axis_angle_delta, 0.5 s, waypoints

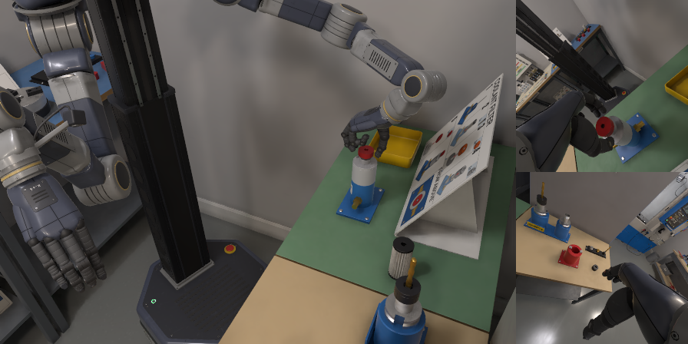R 443 -393 329, 0 0 -100, 100 0 0, 96, tips 15 -12 123, 21 106 124, 4 106 125, -13 107 122, -28 104 102. L 465 289 178, 0 0 -100, 97 24 0, 47, tips 15 -16 124, 24 -78 125, 6 -78 125, -10 -40 66, -21 -39 59. Base. Camera 992 -455 838, -62 47 -63, 65 75 -7

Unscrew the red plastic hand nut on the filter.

right position: 0.0 0.1 0.0; rotation: 0.94 0.35 0.05 0.1
left position: 0.1 -0.1 -0.2; rotation: 0.01 0.02 1.00 7.8; gripper: 2.6; thumb: 0.0 -0.8 0.0; index: 0.0 1.0 0.0; middle: 0.0 0.9 0.0; little: 0.0 0.0 0.0
base: 0.0 0.0 0.0
